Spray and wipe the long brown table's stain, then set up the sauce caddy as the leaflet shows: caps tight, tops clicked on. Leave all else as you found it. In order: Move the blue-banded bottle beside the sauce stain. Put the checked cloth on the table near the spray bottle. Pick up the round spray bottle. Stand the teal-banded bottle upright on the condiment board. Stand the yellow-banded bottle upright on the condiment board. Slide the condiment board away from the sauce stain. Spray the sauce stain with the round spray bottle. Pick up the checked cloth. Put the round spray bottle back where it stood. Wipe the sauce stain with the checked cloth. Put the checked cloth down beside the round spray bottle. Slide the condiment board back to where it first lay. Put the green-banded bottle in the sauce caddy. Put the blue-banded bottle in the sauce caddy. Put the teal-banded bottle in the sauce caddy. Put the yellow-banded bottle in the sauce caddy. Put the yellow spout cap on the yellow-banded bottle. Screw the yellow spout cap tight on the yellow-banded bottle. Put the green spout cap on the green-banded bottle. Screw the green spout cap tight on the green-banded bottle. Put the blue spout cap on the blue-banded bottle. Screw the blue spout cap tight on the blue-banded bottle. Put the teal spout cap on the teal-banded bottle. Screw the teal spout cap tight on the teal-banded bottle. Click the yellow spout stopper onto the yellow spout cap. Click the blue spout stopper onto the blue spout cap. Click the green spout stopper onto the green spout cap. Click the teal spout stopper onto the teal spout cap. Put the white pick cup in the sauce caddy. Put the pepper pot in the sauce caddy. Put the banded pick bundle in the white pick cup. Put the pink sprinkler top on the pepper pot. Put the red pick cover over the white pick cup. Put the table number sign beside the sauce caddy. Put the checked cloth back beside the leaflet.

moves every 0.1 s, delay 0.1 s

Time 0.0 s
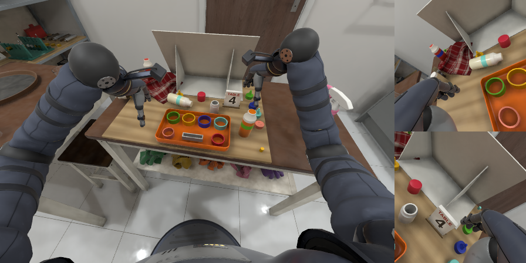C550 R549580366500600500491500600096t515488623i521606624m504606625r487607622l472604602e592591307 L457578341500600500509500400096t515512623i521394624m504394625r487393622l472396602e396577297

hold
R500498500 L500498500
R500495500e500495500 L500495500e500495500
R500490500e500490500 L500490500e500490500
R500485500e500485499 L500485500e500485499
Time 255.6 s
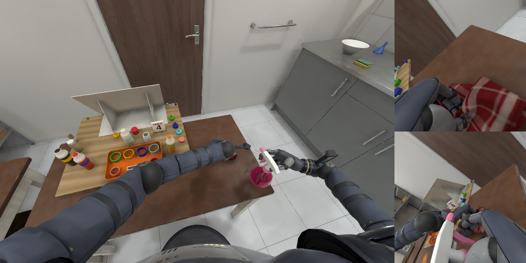C550 R572635323406503466467513593047t516517624i524577625m506580625r490543556l478542551e618605243 L529671358501600501512500401001t517458622i521441626m504443625r487448622l472446609e462604295

hold
hold
hold
hold
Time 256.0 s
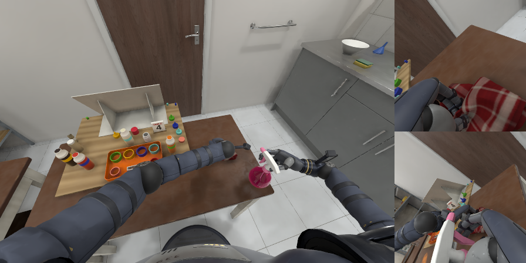C550 R572635323406503466467513593047t516517624i524577625m506581625r490543556l478542551e618605243 L529670358501600501512500401001t517458622i521441626m504443625r487448622l472446609e462604295

hold
hold
hold
hold
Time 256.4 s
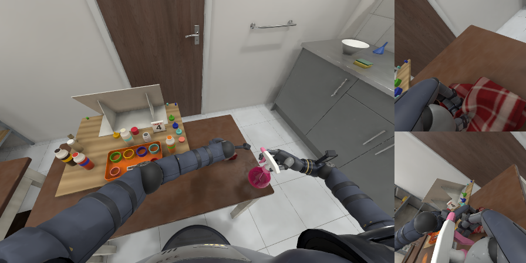C550 R572635323406503466467513593047t516517624i524577625m506581625r490543556l478542551e618605243 L529670358501600501512500401001t517458622i521441626m504443625r487448622l472446609e462604295

hold
hold
hold
hold
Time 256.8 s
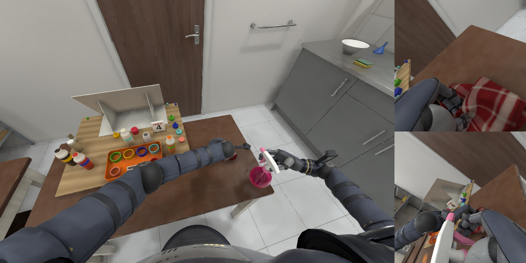C550 R572635323406503466467513593047t516517624i524577625m506580625r490543556l478542551e618605243 L529670358501600501512500401001t517458622i521441626m504443625r487448622l472446609e462604295

hold
L499494494e494498504
L499485487e487495508
L498487475e482500505
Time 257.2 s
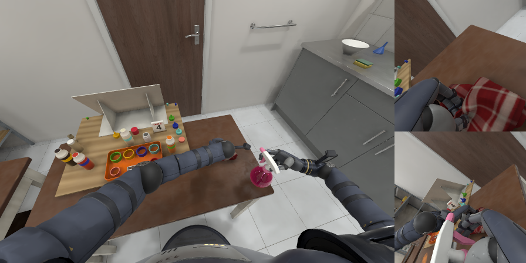C550 R572635323406503466467513593047t516517624i524577625m506580625r490543556l478542551e618605243 L529670358501600500512500401001t517458622i522441626m504443626r487448622l472446609e461604296

L498494462m500506497r500501500
L497499455
L497499455500500501500
L493500456500499501500
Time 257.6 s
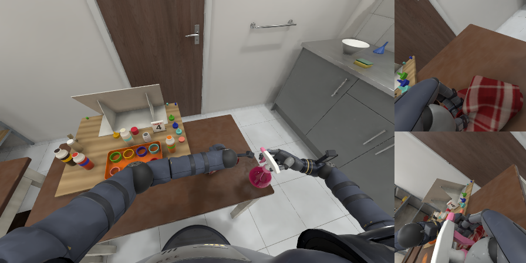C550 R572635323406503466467513593047t516517624i524577625m506581625r490543556l478542551e618604243 L528666343501600500512500401001t517458622i522441626m504444625r487448622l472446609e453606295

L488500456500498500500
L477500459499496500500
L468499464499495500500
L460500471499493501500
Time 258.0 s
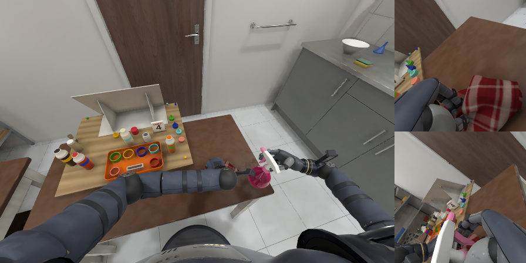C550 R572635323406502466467513593047t516517624i524577625m506581625r490543556l478542551e618604243 L522666324500600501515501401001t517458622i522441626m504444625r487449622l472446609e445613289

L454500478500492501500
L451500482500491500500e460503488
L449500484499491500500e459500488
L449501485499491501500e459499485
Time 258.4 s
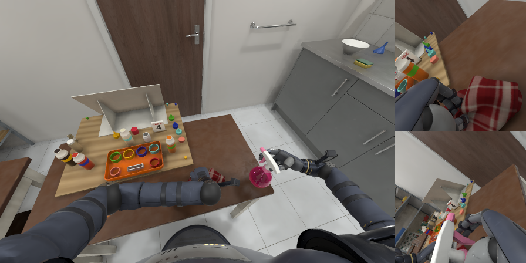C550 R572635323406502466467513593047t516517624i524577625m506580625r490543556l478542551e618605243 L504665314500600501526501403001t517458622i522441626m504444625r487449622l472446609e429616283

R498500501500499500500 L449500485500491501500e460498483
R490500507500498500500 L449500485500490501500e459495482
R481500514500497500500 L449500485500490500500e460493480
R476499518499496500500 L450500485500491500500e460490478
